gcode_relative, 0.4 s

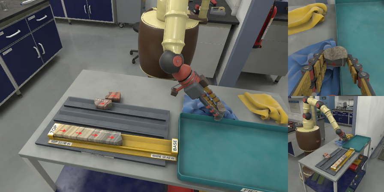R 578 230 79, 2 73 -68, 100 -3 0, 46. Base. Camera 1110 5 583, -74 -9 -67, -15 99 3

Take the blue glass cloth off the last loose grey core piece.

G91 G1 X-0.1 Y-0.6 Z-2.6 A0.0 B0.0 C0.0 S43.7
